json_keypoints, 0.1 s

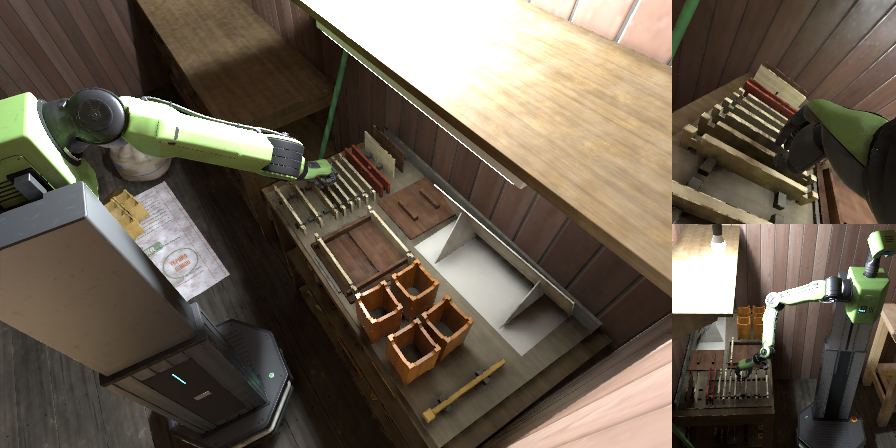R 188 -624 94, 0 -19 -98, 6 -98 19, 14, tips 15 32 124, 23 61 126, 7 62 125, -10 40 66. Base. Camera -669 -336 1054, 57 -20 -80, -43 -90 -8
{"arm": {"points": [187.8, -601.2, 211.7, 186.8, -607.8, 90.7, 188.8, -641.1, 97.3], "thumb": [15.0, 32.5, 124.1], "index": [23.4, 60.9, 125.8], "middle": [6.6, 61.9, 125.2], "ring": [-10.3, 40.1, 65.6]}, "base": [0.0, 0.0, 0.000]}

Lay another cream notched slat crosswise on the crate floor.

{"arm": {"points": [197.3, -608.7, 201.7, 196.8, -613.8, 80.6, 199.0, -647.1, 86.8], "thumb": [14.9, 32.4, 124.0], "middle": [6.6, 62.0, 125.1], "ring": [-10.3, 40.4, 65.5]}, "base": [0.0, 0.0, 0.001]}
